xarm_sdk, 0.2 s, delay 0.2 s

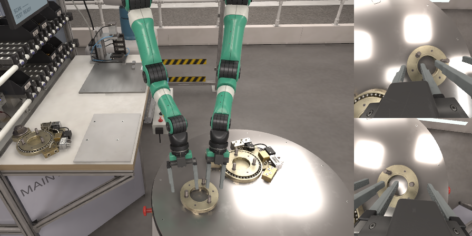R 466 -57 66, 40 7 -91, 1 -100 -8, 79. L 464 55 65, 40 -11 -91, -5 -99 10, 40. Base. Camera 1162 -115 907, -80 4 -59, 7 100 -2
right.set_servo_cartesian([466.4, -57.5, 66.5, -175.0, -23.6, -1.7])
right.set_gripper_position(837)
left.set_servo_cartesian([463.8, 55.4, 64.9, 174.0, -23.5, -0.7])
left.set_gripper_position(430)
base.move(0.0, 0.0, 0.0)

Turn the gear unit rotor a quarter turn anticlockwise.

right.set_servo_cartesian([481.0, -75.2, 97.3, -176.7, -31.4, -1.4])
right.set_gripper_position(846)
left.set_servo_cartesian([452.4, 71.0, 87.0, 175.6, -33.4, -12.3])
base.move(-0.1, 0.0, 0.0)
